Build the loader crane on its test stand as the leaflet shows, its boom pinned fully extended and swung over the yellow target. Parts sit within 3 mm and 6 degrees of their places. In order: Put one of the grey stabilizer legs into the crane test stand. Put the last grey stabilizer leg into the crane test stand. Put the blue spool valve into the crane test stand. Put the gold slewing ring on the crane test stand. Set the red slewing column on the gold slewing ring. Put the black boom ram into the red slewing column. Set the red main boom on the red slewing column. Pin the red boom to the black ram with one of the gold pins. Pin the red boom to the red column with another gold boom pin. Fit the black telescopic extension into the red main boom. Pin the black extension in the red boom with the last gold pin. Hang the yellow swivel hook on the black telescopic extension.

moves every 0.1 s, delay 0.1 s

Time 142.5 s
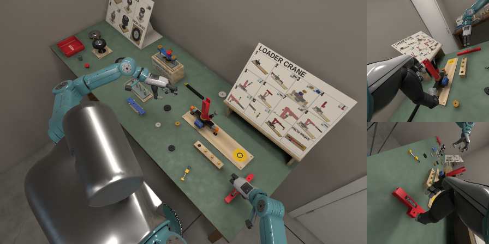C558 R560740317519596521440495580060t515510625i524584625m507584625e554681221 L482708412536591477408538506030t516485607i516422608m506456574e377690404

R499504498499496495500
hold
hold
hold
R502511503500499500500
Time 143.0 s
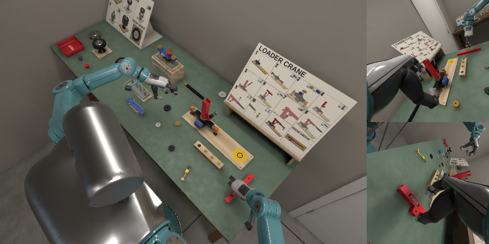C558 R560742316526594522434501575060t515510625i524584625m507584625e554681221 L482708412536591477408538506030t516485607i516422608m506456574e377690404

R505522506
R506526507
R507523506
R505519504
R503513503
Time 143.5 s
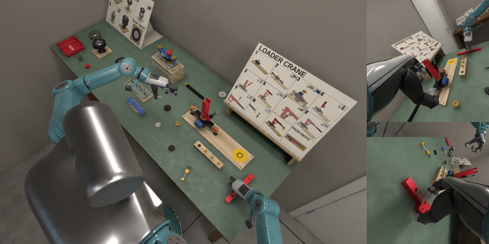C558 R562752319526594522433500575060t515510625i524584625m507584625e554686225 L482708412536591477408538506030t516485607i516422608m506456574e377690404

R502507502
hold
hold
Rt500502500i500497500m500497500
Rt500508500i500491500m500492500
R500501500500500500500t500512500i500488500m500488500
